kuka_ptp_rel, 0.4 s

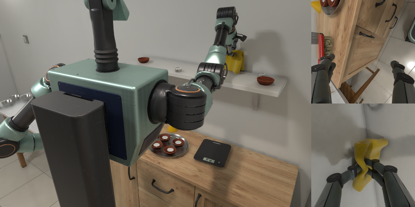R joints 83 -6 51 -8 -96 -164, 783 -192 570, 61 -6 -79, -76 21 -61, 2, tips 0 -10 145, 12 9 147, -12 8 146. L joints -48 32 126 5 -41 38, 311 321 62, 59 0 -81, -80 -18 -58, 126, tips 0 75 146, 12 -74 146, -12 -74 146. Torso joints 819. Base. Camera -427 -441 834, 78 46 -43, 50 -87 -2

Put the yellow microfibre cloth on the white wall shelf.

R: PTP_REL {A1 -6.71, A2 -0.94, A3 13.43, A4 -1.46, A5 -6.06, A6 -1.11}
R: GRIP(0.0)
